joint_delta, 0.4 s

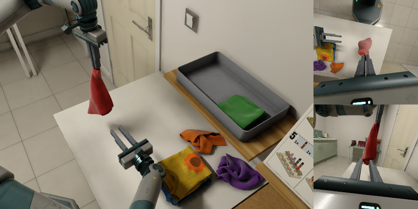R joints 60 54 -92 93 -3 53 -119, 540 -121 220, -7 100 -3, 100 7 0, 26. L joints 104 25 -83 100 104 -100 96, 571 74 421, 0 0 -100, -32 95 0, 5. Torso joints 782. Base. Camera 298 -794 1115, 37 58 -73, 84 -54 0

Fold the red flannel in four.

R517472480492500501500501 L488492517491490485306502 B500500500
